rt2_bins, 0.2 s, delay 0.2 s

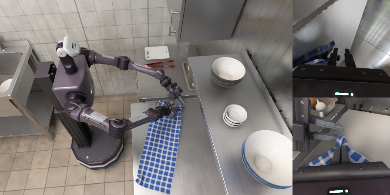R 742 -109 895, 73 43 -53, 50 -86 -1, 3. L 785 -77 909, 57 -68 -47, 58 -8 81, 19. Camera 463 -913 2172, 3 59 -81, 100 -8 -2

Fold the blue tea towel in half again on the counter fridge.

0 128 128 128 128 128 128 242 128 127 128 128 128 128 211
